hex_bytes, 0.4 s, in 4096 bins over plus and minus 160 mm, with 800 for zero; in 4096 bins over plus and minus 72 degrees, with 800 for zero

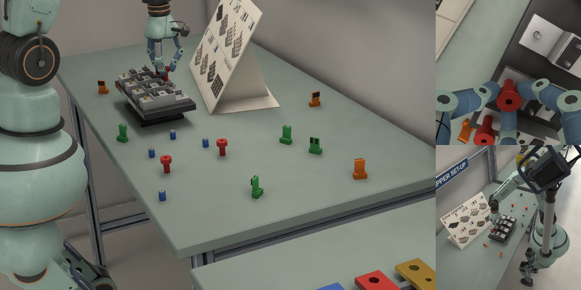R -181 613 1790, 0 100 0, -94 0 -34, 22, tips 0 -18 147, 17 9 147, -16 10 147. Base. Camera 724, -3 43 90, 100 6 0

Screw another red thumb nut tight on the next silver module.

8017FC8087FB801D69F6180083F7E37A77CB7C98517C57C7800800800
